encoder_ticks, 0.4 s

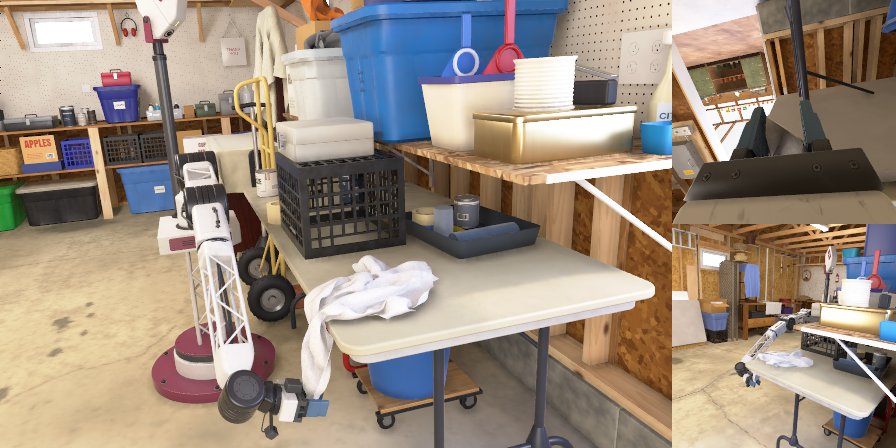R joints 89 82 10 34 76 79 -124, 223 -1206 532, 95 0 -31, 0 100 0, 38. Camera -3 -2274 1270, 25 93 -27, 96 -28 -6
3059,2977,2161,2435,2910,2945,637,38

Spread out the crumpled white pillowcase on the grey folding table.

3059,2977,2161,2435,2910,2945,637,20
